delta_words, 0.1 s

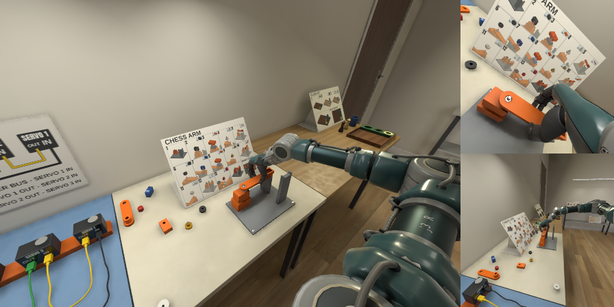R 108 477 551, 0 100 0, -57 0 82, 30, tips 15 22 124, 24 67 126, 6 68 125, -10 43 56, -22 42 51. Base. Head -44 33. Camera 1370, 0 54 84, 100 0 0

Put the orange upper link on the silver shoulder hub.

R down 1 tipaway 0 close 14t501504499i499498500m500499500r500499501l500500500 B500500500 E500500
